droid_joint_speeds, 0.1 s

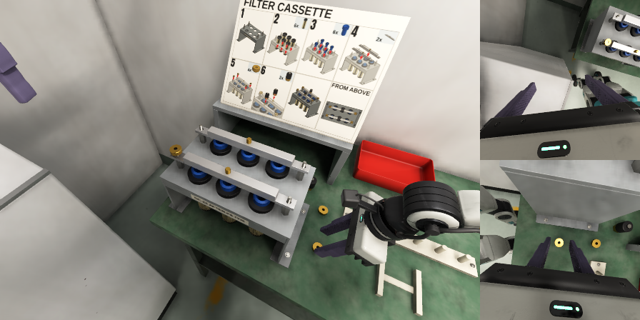R joints 88 63 -121 127 -113 46 3, 355 -191 61, 14 29 -95, 91 -41 0, 48. L joints -18 125 35 94 125 -99 23, 400 389 427, 0 0 -100, 0 -100 0, 128. Torso joints 408. Base. Head 3 49. Camera 148 4 593, 65 4 -76, 5 -100 0

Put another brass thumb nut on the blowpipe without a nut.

[-0.26, -0.12, -0.03, -0.19, -0.24, -0.18, 0.08, 0.62, 0.00, 0.00, 0.00, 0.00, 0.00, 0.00, 0.00, 0.00, 0.000, 0.000, 0.000, 0.00, 0.00, 0.00]
